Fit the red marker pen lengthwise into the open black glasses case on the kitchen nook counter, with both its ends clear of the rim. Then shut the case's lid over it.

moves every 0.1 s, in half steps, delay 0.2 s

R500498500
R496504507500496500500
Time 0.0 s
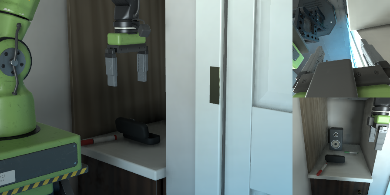C511 R488552570500600500573500568094e448455536

R493512519502490501492
R486522536501480502500
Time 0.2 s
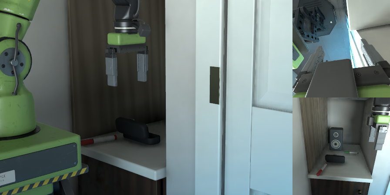C511 R488552570500600500573500568094e448455536

R481532553501472502493
R476540564503466503500
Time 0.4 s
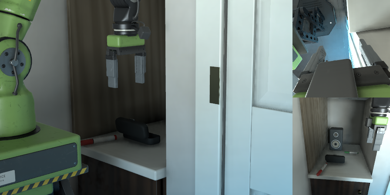C511 R487554573499600501570500572086e448456537

R475544568503462503494
R473544567503462503500
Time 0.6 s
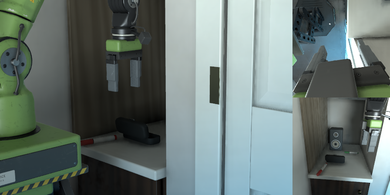C511 R484559581498600501558500581080e451459543

R473544569503462505494
R475544570503462505500
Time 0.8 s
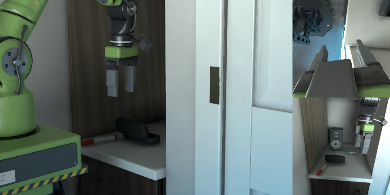C511 R482563587497600501549500587074e452461546

R475544568503462505494
R473544567503462505500
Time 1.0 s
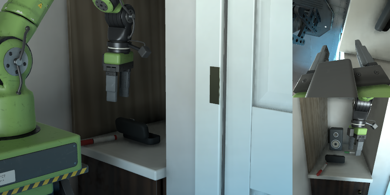C511 R478569596494600501533501595068e455467555

R473544567503462505494
R474544565501462502500
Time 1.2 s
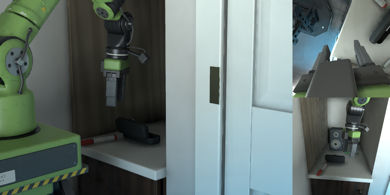C511 R475574603492600501519501598062e456472561

R476544566501462502494
R476544566501462504500
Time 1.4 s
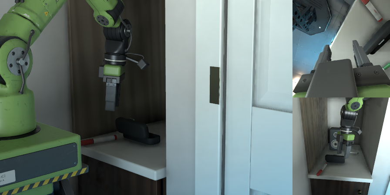C511 R473579611490600500505501600056e456478567

R476544566501464504494
R476542566501464504500
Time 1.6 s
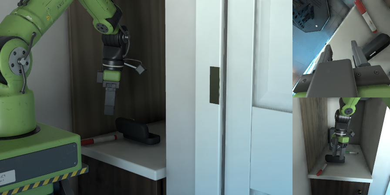C511 R470584618489599498490501600050e455485573

R473542567501462504494
R476544566501462504500
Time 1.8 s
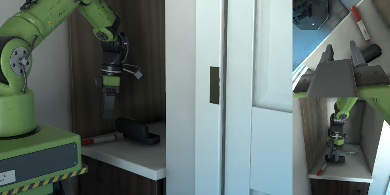C511 R468588623488599497480501598044e455489576

R477542562501464504500
R480534550499470504500
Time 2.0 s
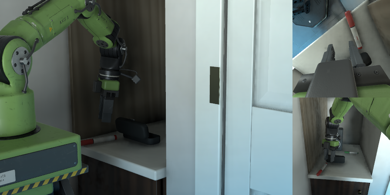C511 R465594633486599494463501593038e453503583

R485524537499478502500
R492512521502488501500
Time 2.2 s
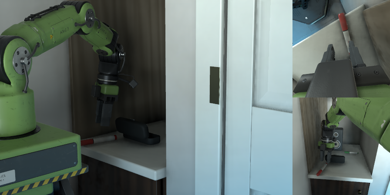C511 R462598639485599491452501588038e452514587

R498504508502496501503
R500498500
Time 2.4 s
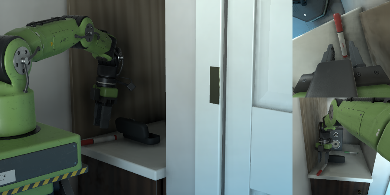C511 R461600641486598490448501585038e451520588

hold
hold
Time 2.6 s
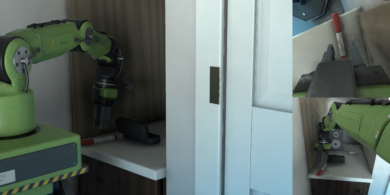C511 R461600642485598490447500585038e451521588

R501496498500500500495
hold
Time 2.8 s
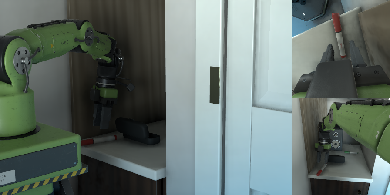C511 R461600642485598491448500585041e451521588

R499498496
hold
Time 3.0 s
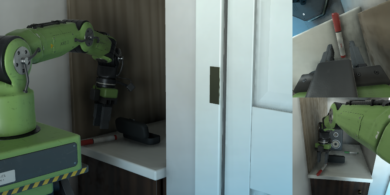C511 R461600642485598490448500585036e451521588

hold
hold
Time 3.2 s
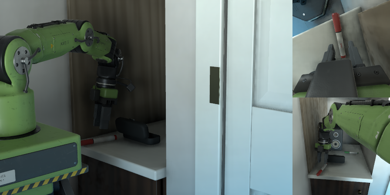C511 R461600641485598490448501585036e451521588

hold
R499496496
R499494496
hold
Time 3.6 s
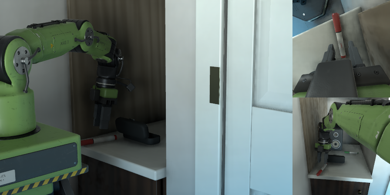C511 R461600641485598490448501585036e451520588

hold
R501498496
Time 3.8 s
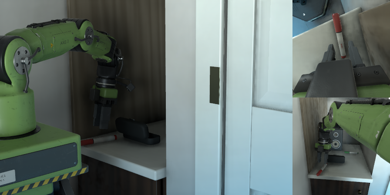C511 R461600641485598490448501585036e451520588

R499510496
R498524493
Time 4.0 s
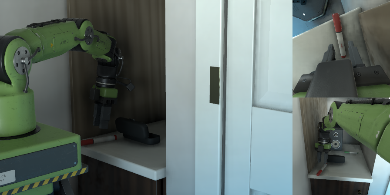C511 R461600641485598490448501585036e451520588

R496536493
R498542493502498501500
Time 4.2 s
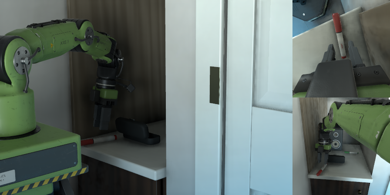C511 R461602641485598490448500585036e451521588

R499538496
R499528496
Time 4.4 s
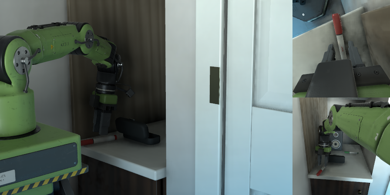C511 R461607640485598491447500585036e451524589

R499512496
hold
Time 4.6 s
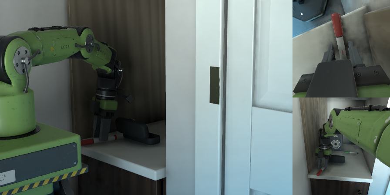C511 R461610640485598491447500585036e451526589

R501496498
R501496498500500500472
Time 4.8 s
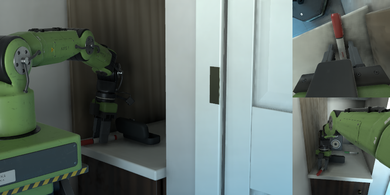C511 R461611640485598491447500585036e451527589

R501498498
hold
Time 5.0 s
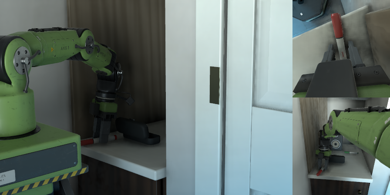C511 R461611640485598491447500585036e451527589

hold
hold
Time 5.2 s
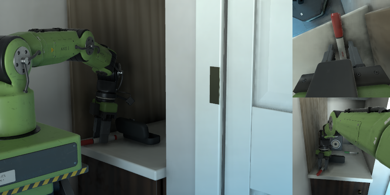C511 R461611640485598491447500585036e451527589

hold
hold
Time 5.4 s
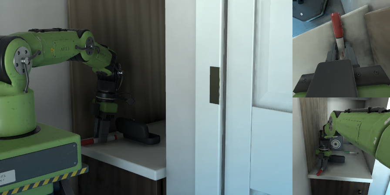C511 R461611640485598491447500585016e451527589

hold
hold
hold
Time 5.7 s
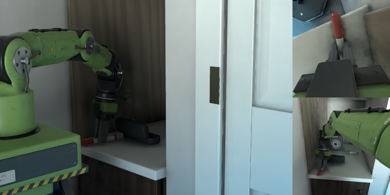C511 R461611640485598491447500585015e451527589

R498484493500508500500
R495472488502516501500
R492454483502524501500
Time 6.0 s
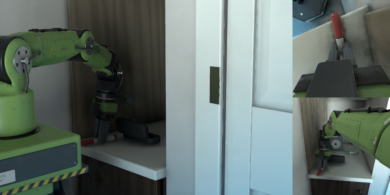C511 R461611640485598491449500586015e451525589

R492442477502532501500
R498436479502536501500
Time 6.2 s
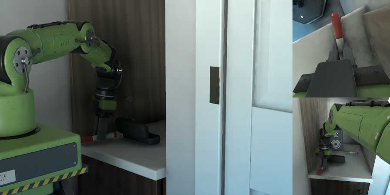C511 R460607638484599493456499590015e452517588

R505442481501538502500
R518450488501538502500
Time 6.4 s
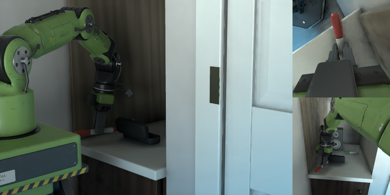C511 R459600636484599497469498595015e452508585

R528458495502538501500
R541464501502538501500
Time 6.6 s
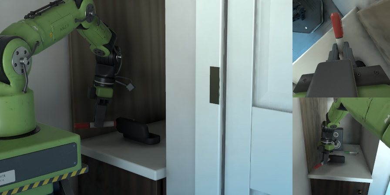C511 R461595635482598500483497598015e454502583

R550470506502538501500
R556476507502538501500
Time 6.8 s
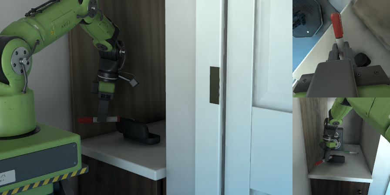C511 R465591635483598503497497600015e457500581

R558478510504538499500
R558482508504538499500
